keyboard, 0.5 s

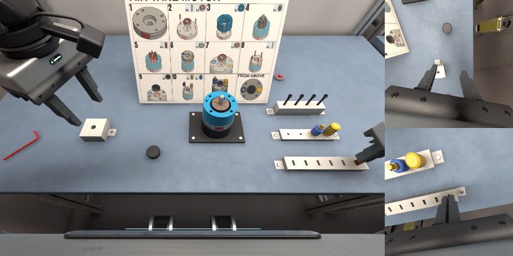R 420 388 166, 0 100 0, 100 0 -1, 3. L -199 245 203, 0 100 0, -36 0 -93, 50. Base. Head 0 57. Camera 437, 0 84 54, 100 0 0

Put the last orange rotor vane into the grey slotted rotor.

R> a1 r61 x3
